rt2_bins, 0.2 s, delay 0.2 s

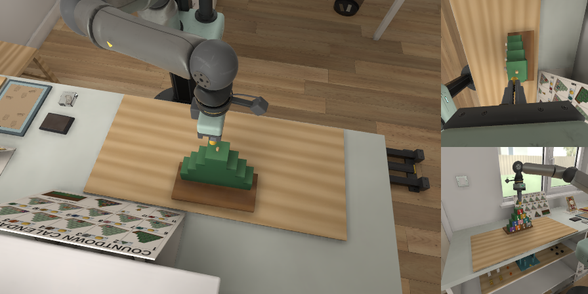R 549 304 271, 0 -1 -100, 100 2 0, 3. Base. Camera 855 366 819, -45 -7 -89, -18 98 2

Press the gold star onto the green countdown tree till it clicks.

0 128 128 128 128 128 128 255 128 128 128
